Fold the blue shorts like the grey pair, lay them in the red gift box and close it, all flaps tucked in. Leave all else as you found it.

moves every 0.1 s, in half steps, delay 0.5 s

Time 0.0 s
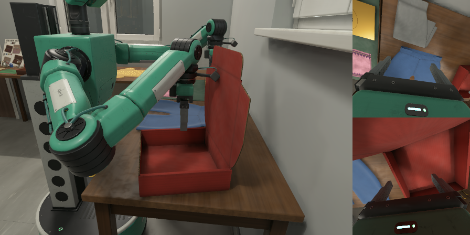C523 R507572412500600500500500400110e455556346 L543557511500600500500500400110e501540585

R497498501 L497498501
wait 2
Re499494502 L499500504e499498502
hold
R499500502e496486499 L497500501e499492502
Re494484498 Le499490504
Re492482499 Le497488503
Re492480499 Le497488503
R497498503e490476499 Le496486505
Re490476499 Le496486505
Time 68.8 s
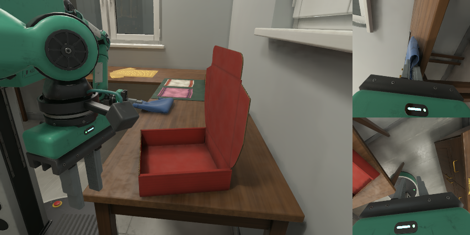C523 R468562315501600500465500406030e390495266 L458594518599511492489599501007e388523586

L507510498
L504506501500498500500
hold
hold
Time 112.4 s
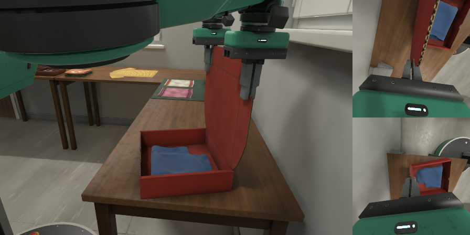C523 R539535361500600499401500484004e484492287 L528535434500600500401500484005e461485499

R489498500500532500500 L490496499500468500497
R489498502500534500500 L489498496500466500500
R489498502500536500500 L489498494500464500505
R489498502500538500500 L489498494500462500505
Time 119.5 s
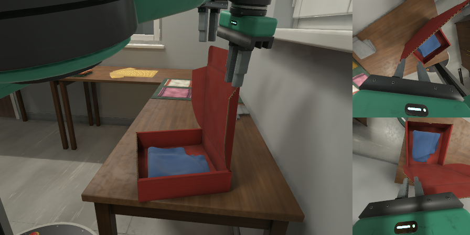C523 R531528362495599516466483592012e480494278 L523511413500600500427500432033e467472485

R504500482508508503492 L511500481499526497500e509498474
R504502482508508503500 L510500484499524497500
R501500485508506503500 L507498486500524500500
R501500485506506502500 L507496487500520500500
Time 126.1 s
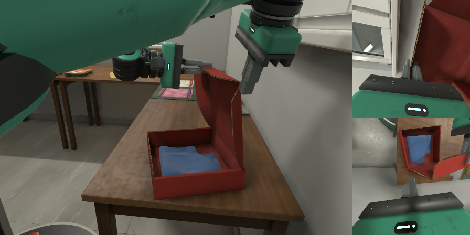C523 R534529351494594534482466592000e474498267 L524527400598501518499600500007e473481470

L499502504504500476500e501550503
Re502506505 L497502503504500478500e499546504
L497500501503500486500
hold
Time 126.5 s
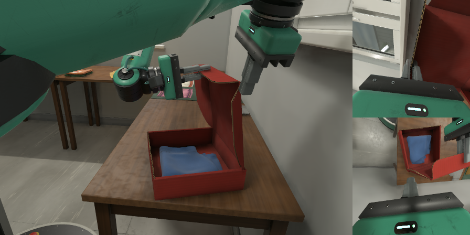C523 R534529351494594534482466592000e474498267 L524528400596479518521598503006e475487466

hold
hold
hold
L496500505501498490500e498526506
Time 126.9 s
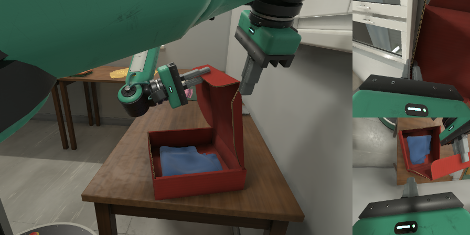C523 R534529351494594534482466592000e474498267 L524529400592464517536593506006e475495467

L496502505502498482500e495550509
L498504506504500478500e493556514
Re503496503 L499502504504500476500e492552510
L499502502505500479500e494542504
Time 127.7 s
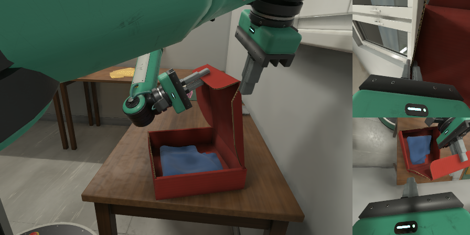C523 R534529351494594534482466592000e474499267 L524530401585450517549587509006e474506469

L497498503494500534505e483528536
L497496503494500536500e482528534
L495494502492500535507e484526528
L496494501492500533500
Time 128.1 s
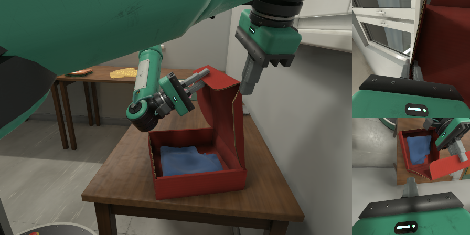C523 R534529351494594534482466592000e474498267 L524530400587454517545589509016e471512473

L497492501494500530507
L497492501494500530500
L497492501493500531507
L496492501494502530500
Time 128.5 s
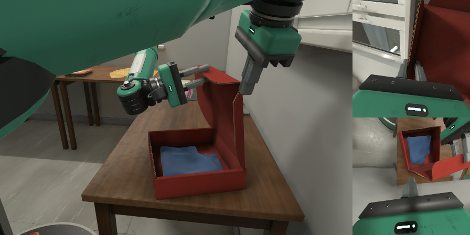C523 R534529351494594534482466592000e474498267 L524529401595477519523597504028e468518480

L496492501496502524500
L497494501497500514500
hold
hold
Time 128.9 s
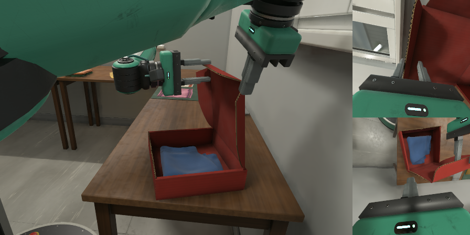C523 R534529351494594534482466592000e474498267 L524528401598501519499600500043e467517482

L480492503
L461484507499500502503
L462482512499500504500
L474484514495500507492e495490515
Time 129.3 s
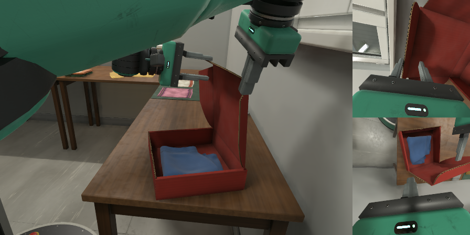C523 R534529351494594534482466592000e474498267 L524527401597513519487599497043e467516483

L485490518493500513500
L492492523491502518490
L492494529490502522500
L492492535488502521497
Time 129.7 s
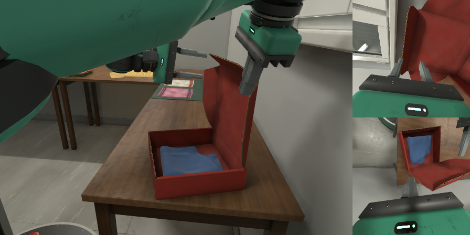C523 R534529351494594534482466592000e474498267 L518525402597515518486599497046e467516484

L490494539488502523500
L493496544489502526496
L492496546488502528500
L491496550486502527496
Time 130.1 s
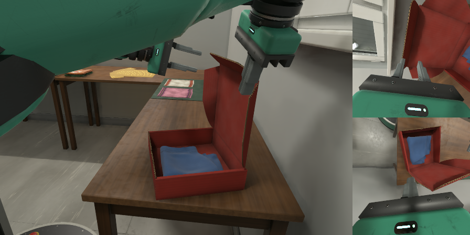C523 R534529351494594534482466592000e474498267 L516523406595528516473596491034e464514490

L493498550486504527500e462488552
L493500549486504527496
L493500544486502529500
L493502538487502529497
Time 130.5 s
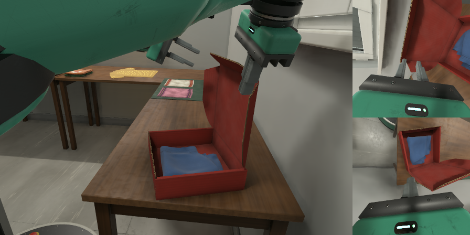C523 R534529352494594534482466592000e474498267 L514522416587547511455588483027e458514500

L496504535488506528500
L501506534487508529496
L505506534487506529500
L508504531488506528497
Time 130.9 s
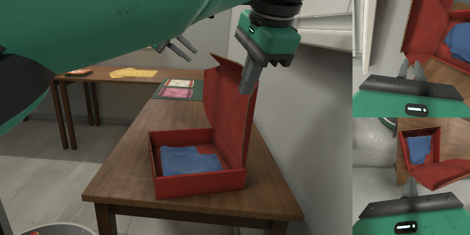C523 R534529352494594534482466592000e474498267 L513523427573568502435572475016e450511511

R500498500 L510506527488508528500
R502500501 L513504524488508528500
R506500502 L514506520489506526500
R508500503499502502500 L513506517489506524500
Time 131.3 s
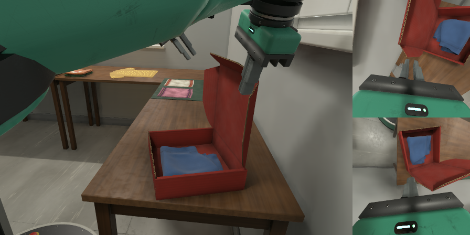C523 R534529352494594534482466592000e474498267 L514524434559581493421555473012e444510517

R508498503 L511506512489506524500
R507500505 L511506506490506522497
R508500503 L512506502491506520500
R508500503 L511506500491506518491
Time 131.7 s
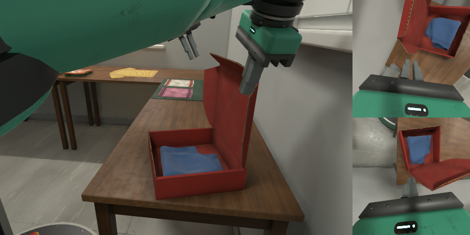C523 R535529352494594533482466592000e475498268 L517526440538591481409532474009e443510518

R506498502 L511508500491506518500
R506498502 L509508499492506516500
R506500502 L507508498493506513500
R504500501 L507506498496504511500
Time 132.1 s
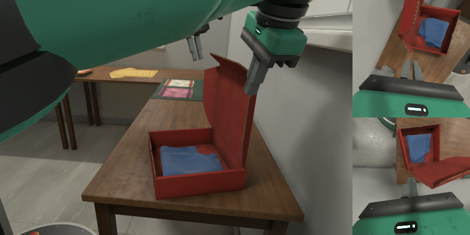C523 R537530353493594533483466593000e476498270 L520527441523594474404517476002e446511516

L503502499497502508500
hold
hold
hold
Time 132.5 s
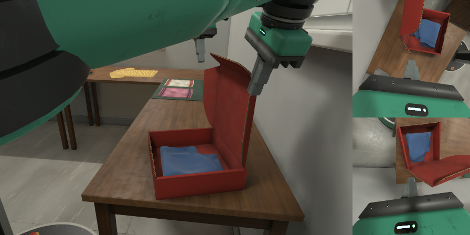C523 R539530353493594533483466593000e477498271 L523529441509594467402503481000e449512512

hold
hold
L499500497
R497498501
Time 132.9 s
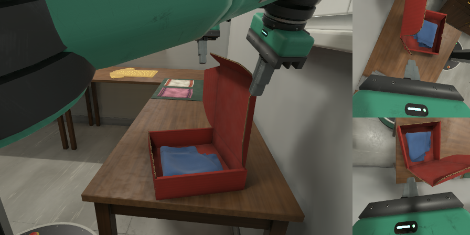C523 R539530353493594533483466593000e477498272 L523530441506594466402500481000e450512511

L498498499
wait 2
R503502499 L500504500
R506508500 L504508499
R508514501 L506512500
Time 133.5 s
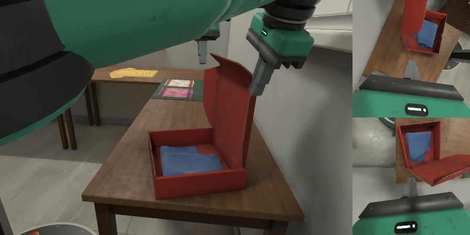C523 R539530353493594533483466593000e477498272 L523530440506594466402500481000e450512511

R510514501 L507514498
R509514503502498501500 L507514498501498498500
R507516505 L506514500
R506520506 L509516499
R505524510 L511516498
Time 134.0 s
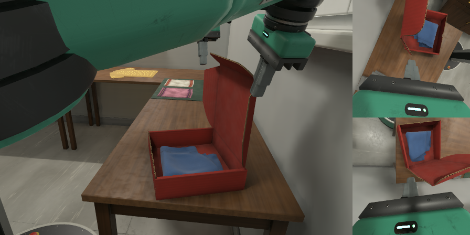C523 R541531353493594533483466593000e478499273 L524531440506594466402500482000e450512511

R501526515499496508500 L509514493
R497528520 L508510488
R493524525 L506506483
R490524528 L503504480e510496491
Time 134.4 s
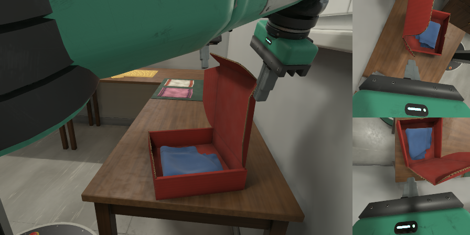C523 R543533354496594534482466592000e478499273 L526535440507594467402500481000e451514510

R486516527 L497502478
R481512523 L493500478
R481510523 L494500481
R484506522 L496500482
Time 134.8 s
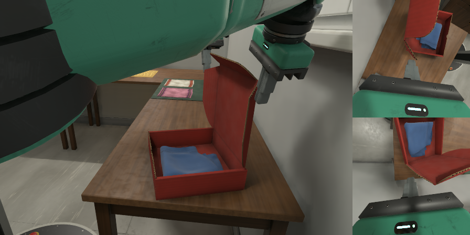C523 R543535356501594534483466593000e478501274 L527537438507594467402500481000e452515507

R486500521 L496498482
R488498517 L496496482
R488498515 L495496483
R489498513 L496496486
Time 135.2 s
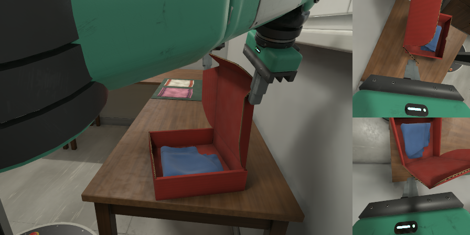C523 R541537361499594534483466593000e479502276 L527538433507594467402500481000e453515506

hold
hold
hold
hold
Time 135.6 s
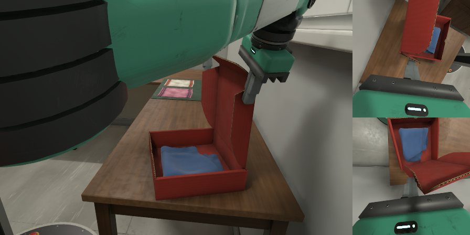C523 R540538365494594534482466592000e480502279 L527538430507594467402500481000e455515505

R494498506 L498500495
R488498509502498501500 L496502492497500501500
R481500506 L488502492
R476502502 L479502493
R470504500 L471504492
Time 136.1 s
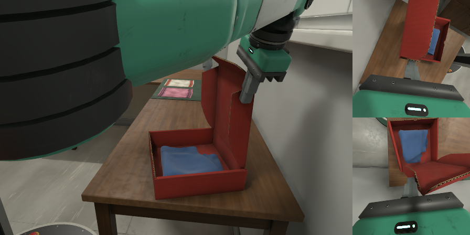C523 R539538366493594533482466592000e481502279 L527538429507594467402500481000e455515504

R466508499 L467506491
R463510497502500501500 L465508490
R461514497 L465512490
R459516496 L465514492
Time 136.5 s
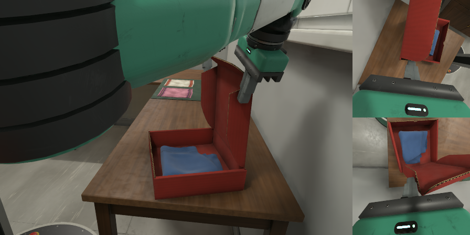C523 R537538366493594533482466592000e480502278 L525539428506594466402500481000e454516505

R459518496 L463516491
R459520496 L463518491
R460522494 L463520491
R462524495 L465522492
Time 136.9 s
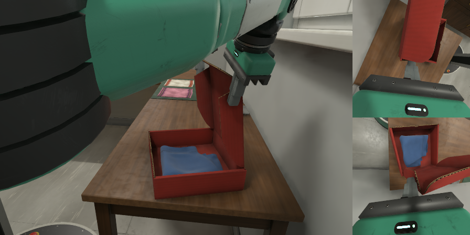C523 R530540365493594534482465592000e477504273 L518540426506594466402500481000e451518507

R463524497 L465522490
R465526498 L467522491
R467526497 L469522491
R471526498 L473522493e488508509
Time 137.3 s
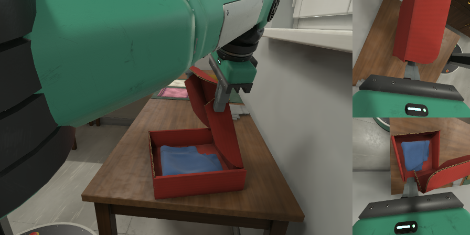C523 R523544363493594534482465592000e474506268 L511544425506594466402500481000e448521510

R473524497 L477522494
R477522498 L480520495
R481518500 L482516496
R487510500 L489508496
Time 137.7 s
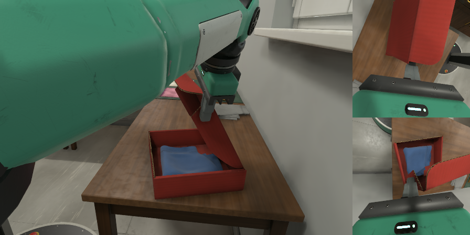C523 R515550362493594534482465592000e471509264 L503550423506594466402500481000e444524512

L496502499
hold
hold
R490506503 L495506496
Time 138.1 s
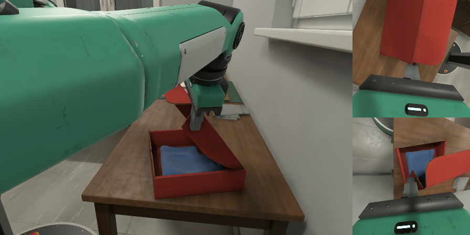C523 R511554361493594534482465592000e469511261 L499554422506594466402500481000e442525514

R484514503 L489514494
R480520502 L485518495
R481520500 L482520496
R479524499 L482524496
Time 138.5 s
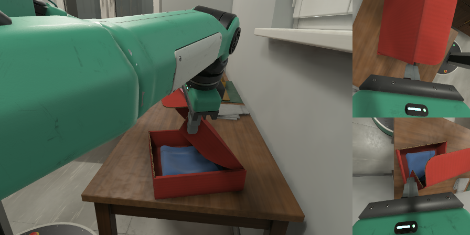C523 R510555361493594534482465592000e469511261 L498555422506594466402499481000e442526514

R478528501 L483526494
R479530499 L483528494
R481530500 L484530497
R481532500e495508496 L486532497
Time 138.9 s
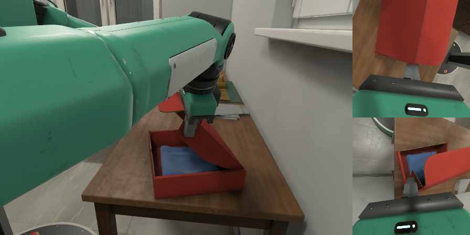C523 R508558361493594534482465592000e467513260 L496558422506594466402500481000e440528515

R483534500 L486534497
R485532499 L487532495
R485534501 L487532495
R487534502 L489530496
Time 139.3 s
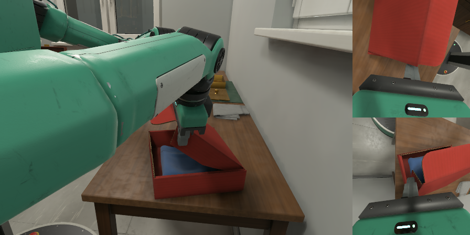C523 R504564360493594534482465592000e465516258 L493564421506594466402500481000e438531515

R489532500 L492530497
R491528501 L492530497
R491528501 L494526498
R493524502 L496522499
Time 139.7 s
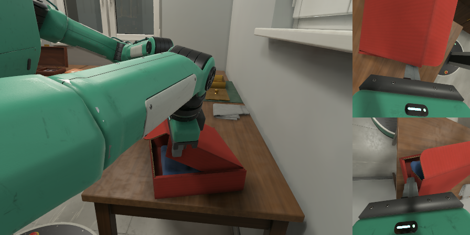C523 R502571360493594534482465592000e464518257 L490572420506594466402499481000e435534516

R493520502 L496520499
R496512501
hold
hold
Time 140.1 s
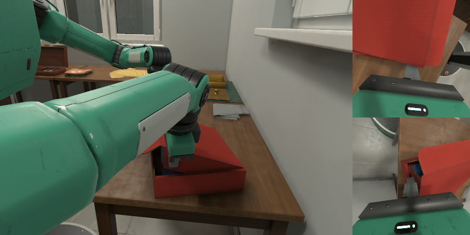C523 R500578359493594534482465592000e463521257 L488579420506594466402499481000e433537516

hold
R499498497 L499500504
R501498492 L499496508
R507488487 L497486514
